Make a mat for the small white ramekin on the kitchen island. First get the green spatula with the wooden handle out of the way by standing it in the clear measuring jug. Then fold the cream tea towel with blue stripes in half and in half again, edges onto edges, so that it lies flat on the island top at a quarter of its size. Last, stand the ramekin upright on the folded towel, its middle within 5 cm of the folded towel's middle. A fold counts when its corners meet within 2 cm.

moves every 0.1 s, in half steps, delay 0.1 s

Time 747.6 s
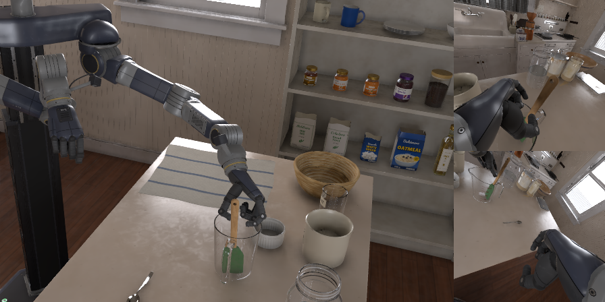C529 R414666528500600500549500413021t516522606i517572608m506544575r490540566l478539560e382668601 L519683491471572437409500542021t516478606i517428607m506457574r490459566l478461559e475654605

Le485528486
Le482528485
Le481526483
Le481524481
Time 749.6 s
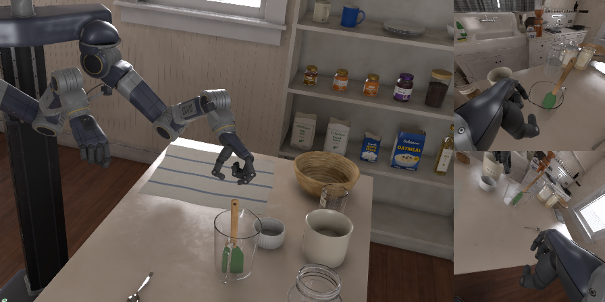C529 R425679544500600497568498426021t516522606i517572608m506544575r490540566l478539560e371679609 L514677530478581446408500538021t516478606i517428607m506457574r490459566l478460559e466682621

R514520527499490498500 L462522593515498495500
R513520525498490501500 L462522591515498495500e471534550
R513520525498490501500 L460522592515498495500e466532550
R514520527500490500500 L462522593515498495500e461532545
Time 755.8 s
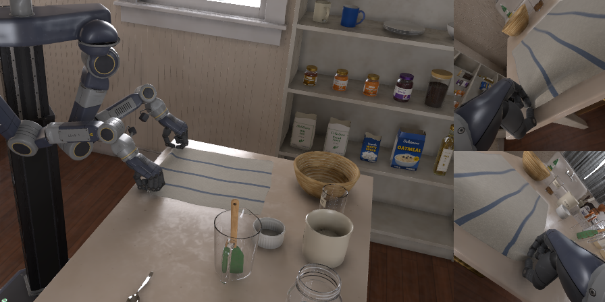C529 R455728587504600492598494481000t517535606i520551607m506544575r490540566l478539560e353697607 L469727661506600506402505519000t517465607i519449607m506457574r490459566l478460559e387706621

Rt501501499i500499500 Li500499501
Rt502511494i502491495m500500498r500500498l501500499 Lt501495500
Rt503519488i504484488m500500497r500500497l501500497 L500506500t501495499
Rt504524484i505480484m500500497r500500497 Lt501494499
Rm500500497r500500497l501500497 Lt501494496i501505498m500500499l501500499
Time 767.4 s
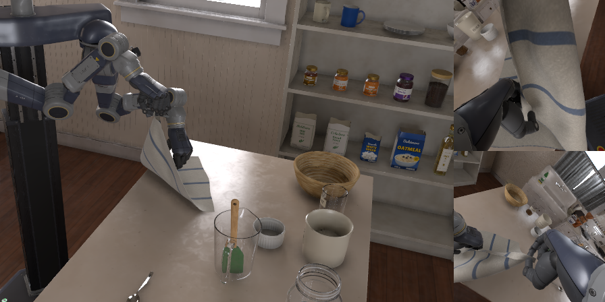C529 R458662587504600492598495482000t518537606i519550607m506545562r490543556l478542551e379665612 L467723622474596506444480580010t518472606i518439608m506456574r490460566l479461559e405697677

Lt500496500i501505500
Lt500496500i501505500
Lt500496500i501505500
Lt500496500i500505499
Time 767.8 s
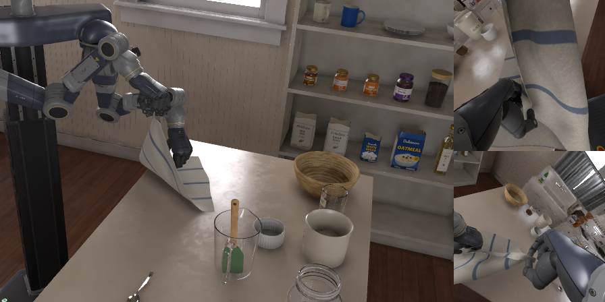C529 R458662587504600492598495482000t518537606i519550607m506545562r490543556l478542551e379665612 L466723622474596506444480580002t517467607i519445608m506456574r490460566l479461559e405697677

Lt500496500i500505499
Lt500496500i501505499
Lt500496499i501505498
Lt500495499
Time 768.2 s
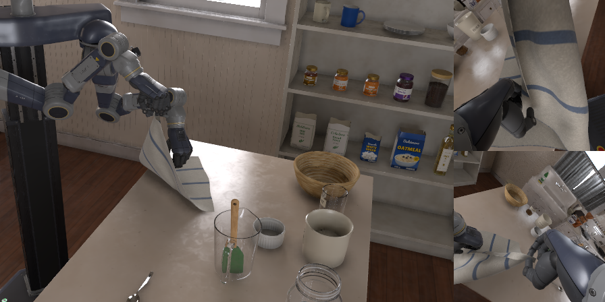C529 R458662587504600492598495482000t518537606i519550607m506545562r490543556l478542551e379665612 L466723622474596506444480580000t517464607i519449609m506456574r490460566l479461559e405697677

Lt501491495i501509494m500500498r500500499l500500499
Lt503482488i504516487m500500497r500500497l500500497
Lt504476482i505522480m500500497
Lt503477483i504521481m500500497r500500497l501499497
Lt503477485i505521483m500500497r500500497
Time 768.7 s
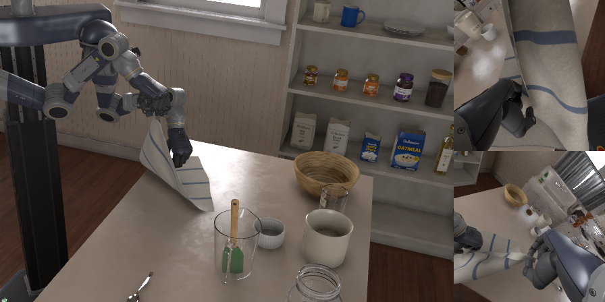C529 R458662587504600492598495482000t518537606i519550607m506545562r490543556l478542551e379665612 L466723622474596506444480580000t518462606i520449608m506456572r490460563l479461557e405697677

Lm500500497l501499498
Lt504478485m500500497r500500497l500500498
Lt505478485m500500497l500500498
Lm500500497r500499497l500500498
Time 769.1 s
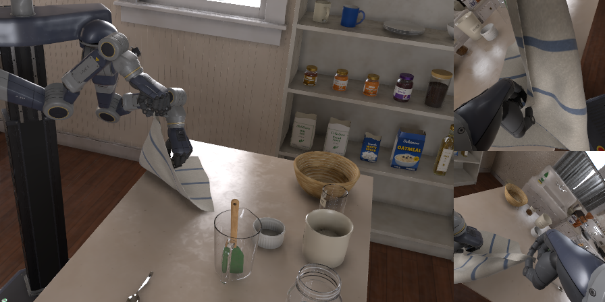C529 R458662587504600492598495482000t518537606i519550607m506545562r490543556l478542551e379665612 L466723622474596506444480580000t516462606i519450607m506456568r490460560l479459554e405697677

Lm500500497l500499498
Lm500500497
Lm500499498r499499499l500499499
hold
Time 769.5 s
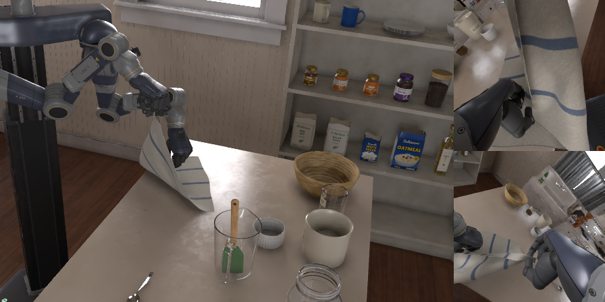C529 R458662587504600492598495482000t518537606i519550607m506545562r490543556l478542551e379665612 L466723622474596506444480580000t515461605i519450607m507456564r490459557l478459552e405697677

Lr500499499
Lr500498499
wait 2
R497496497499502498500 L501490504499498496500
R499494490499502496500 L504476507497494492500
R501488478499502492500 L510458511494488483500
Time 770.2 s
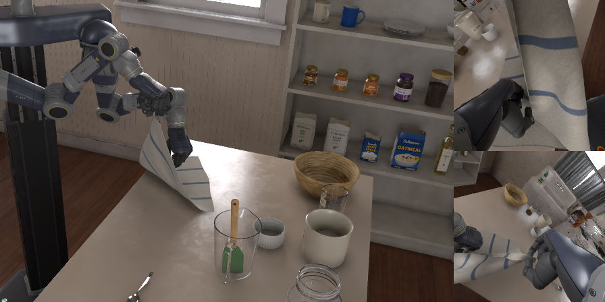C529 R458661587504600492598494481000t518537606i519550607m506545562r490543556l478542551e379665612 L467723622475597506443481580000t515461605i519450607m507455563r490457556l478458551e405697677

R503484472498504488500 L515442514490486476500
R503482467497506486500 L518434515489484474500
R505482465495506487500 L519430517490482472500
R508480461495504487500 L520426516490482472500i505521482
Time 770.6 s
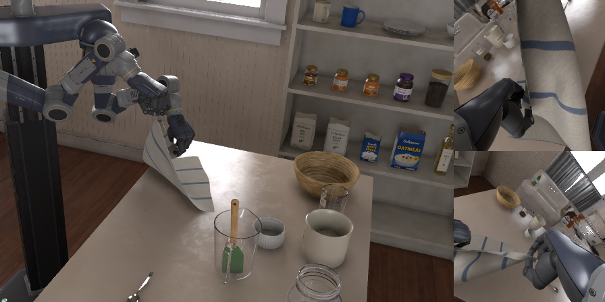C529 R460658581512599490597486478000t518537606i519550607m506545562r490543556l478542551e379666610 L471711625491600498433495574000t515461605i519450607m507455563r490457556l478458551e400697676

R508476461497504484500e506498492 L522422514488482472500
R508476463497504486500t503523484 L522416507489484474500
R509478470495502487500 L520412504490486476500
R509480471495500487500 L519410500490488478500
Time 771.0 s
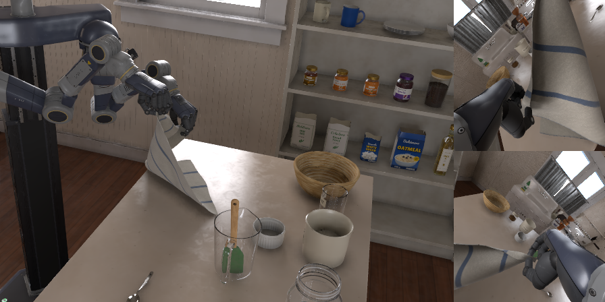C529 R463654572521597487594476476000t518537606i519550607m506545562r490543556l478542551e381666608 L477693627513599491425516564000t515461605i520450607m507455563r490457556l478458551e400697676

R507480472496500489500 L518408496489490480500
R509478471498502488500 L518408496489492480500e554464541
R510478473497500486500 L518410496489492480500e553460537
R510478473496500489500 L519410493489490480500e554452539
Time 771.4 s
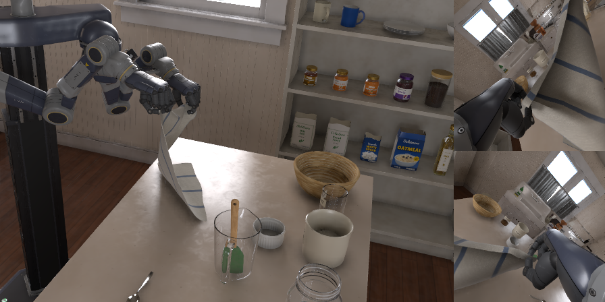C529 R466649566530594485591467476000t518537606i519550607m506545562r490543556l478542551e382666605 L482673627530594485424533556000t515461605i520450607m507455563r490457556l478458551e410691685

R512478473496500489500 L519410493492490482500e560446539
R514478474496500489500 L519410493492492482500
R519480475496500489500 L525412493490492482500
R534476469498500488500 L541424490488494485500
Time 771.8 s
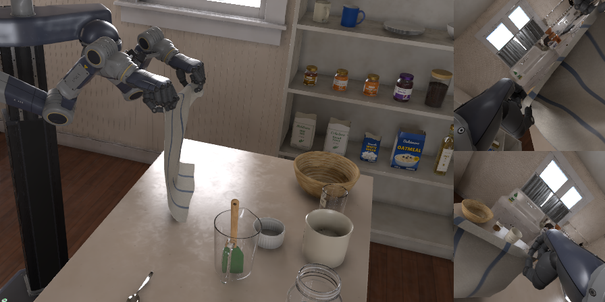C529 R470644560538591482588458477000t518537606i519550607m506545562r490543556l478542551e383665601 L488653625544588482426547548000t515461605i520450607m507455563r490457556l478458551e423678693

R550474466498500488500 L558440484490498489500
R567476468497500491500 L571458480492502494500e561476487
R572482475497500492500 L573478479493506498500e557496474
R533508491500500500500 L535510490493510504500e516526478
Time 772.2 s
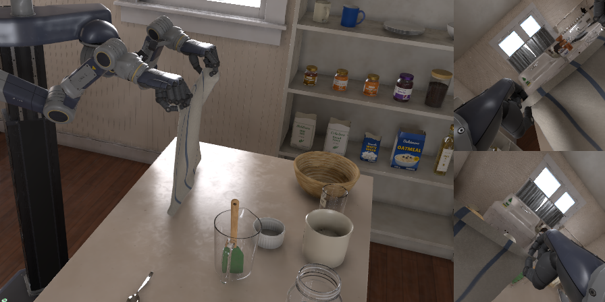C529 R482639553545587481585451478000t518537606i519550607m506545562r490543556l478542551e387659595 L501639622551583477429556543000t514461605i520450607m507455563r490457556l478458551e437668695

R485536505503500509500 L485538505492514509500e469550485
R450552515505500513500 L449552518495514510500e439564487
R433558521503500516500 L433556521495514510500e426568481
R431562522504500518500 L431560520497512510500e418566475
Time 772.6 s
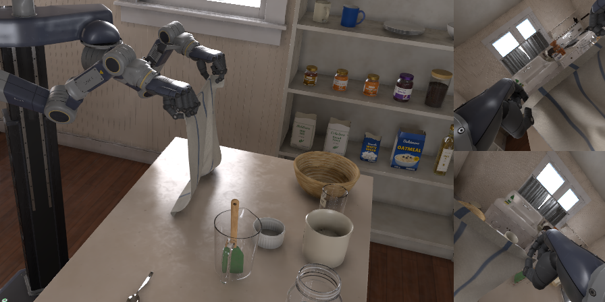C529 R483646552540590482587456477000t518537606i519550607m506545562r490543556l478542551e386660595 L502646621543584468430554547000t514461605i520450607m507455563r490457556l478458551e433677691

R436566518506500517500 L436566518499510511500e407552481
R439568515506500517500 L438568517500510513500e407548471
R438568517504500518500 L439566519501508510500e414556447
R438566517504500518500e471538521 L437566520503506508500e421560425
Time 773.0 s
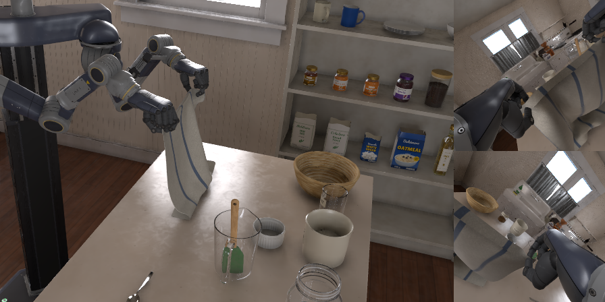C529 R468661556529595485592468476000t518537606i519550607m506545562r490543556l478542551e380671599 L487661625534587464430549552000t514461605i520450607m507455563r490457556l478458551e413691684

R438566517507500519500e470536519 L436566518503506509500e430558408
R438566517507500519500e467538514 L437568520503506509500e445552388
R440564516504500518500e466538512 L441564518503506509500e465546374
R456550513503500514500 L454548514503504508500e490530398
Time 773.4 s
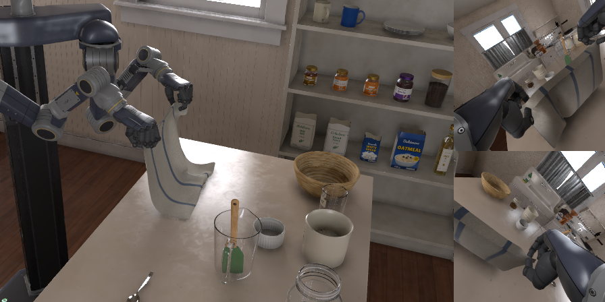C529 R454676560516598489595482475000t518537606i519550607m506545562r490543556l478542551e373681603 L473676629528589463430545555000t514461605i520450607m507455563r490457556l478458551e397704662

R472532510503500508500 L469534509502504506500e505516428
R477524508502500506500 L475528508502504506500e515512440
R475522508503500508500 L474526509502502506500e523508437
R475522507503500508500 L475524508501502504500e521504444
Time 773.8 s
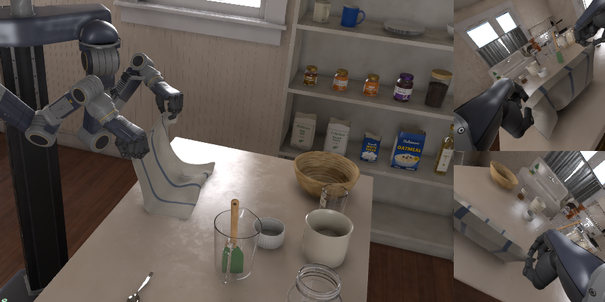C529 R446685562509599491596489475000t517537606i519550607m506545562r490543556l478542551e368686604 L465685630523590464430542558000t514461605i520450607m507455563r490457556l478458551e399710640

R480516505 L481518507503502503500e502500474
R486512503501500502500 L485512505e477498500
R486510503501500504500 L485512505e458494512
R489508504 L486510503499502503500e455494516
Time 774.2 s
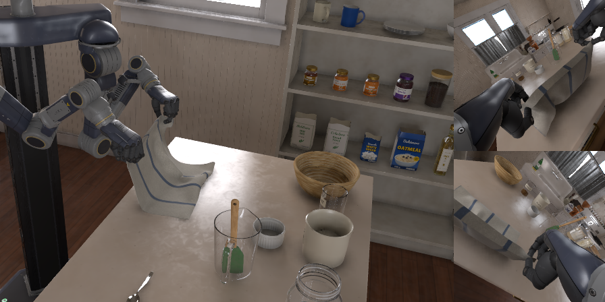C529 R442689563505600492596493475000t517537606i519550607m506545562r490543556l478542551e365689605 L462689632521591465430539559000t514461605i520450607m507455563r490457556l478458551e399710633

Le475496513
hold
hold
hold
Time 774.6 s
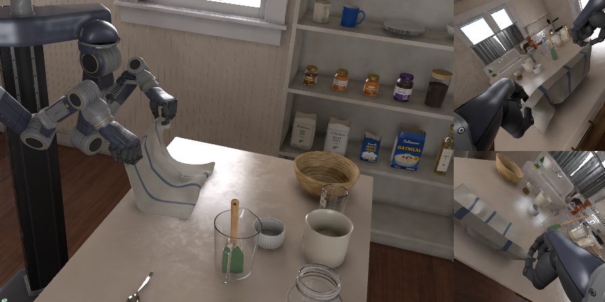C529 R441691564504600492597495475000t517537606i519550607m506545562r490543556l478542551e364689605 L460690632520591464430539560000t514461605i520450607m507455563r490457556l478458551e393709636

hold
hold
R502488499499500498500 L504490499499498498500e515502499
R511478496498500494500 L512478498499496496500e527504504
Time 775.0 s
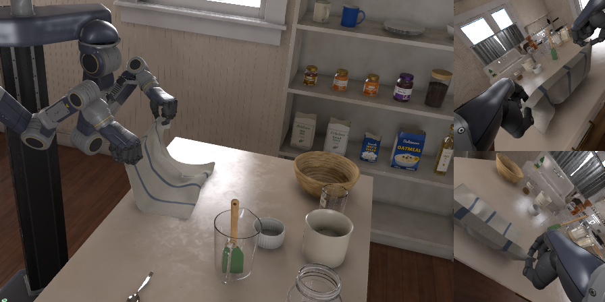C529 R441690564504600492597494475000t517537606i519550607m506545562r490543556l478542551e364689605 L460690632520591464430539559000t514461605i520450607m507455563r490457556l478458551e393709636

R518472496497500492500 L516472497499494496500e518502521
R518470496497500492500 L518472496499494496500e494496549
R518468496497500492500 L520468497499494496500
R518466496497500492500 L518466498498494494500
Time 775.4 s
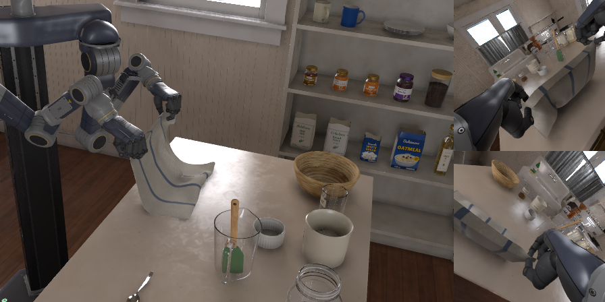C529 R446684562509599491596489475000t517537606i519550607m506545562r490543556l478542551e367686605 L465684631524590465428541556000t514461605i520450607m507455563r490457556l478458551e396709641

R527454493496500489500 L528454495497490492500
R542438488497500484500 L543438489497486491500
R549428488495500480500 L549428488497486491500
R549426489493500481500 L551424489494486489500
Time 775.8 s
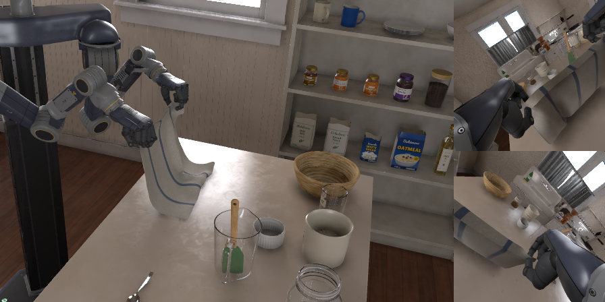C529 R454673560518598488595479475000t517537606i519550607m506545562r490543556l478542551e373681603 L473673629531589466426545550000t514461605i520450607m507455563r490457556l478458551e394703663

R549424488493500481500e532456493 L549424489495484487500
R546424486495500480500e530454494 L547424488495484487500
R544424487495500480500t504524484 L546424486495486487500
R546424486495500480500 L546424486497486486500e588440546
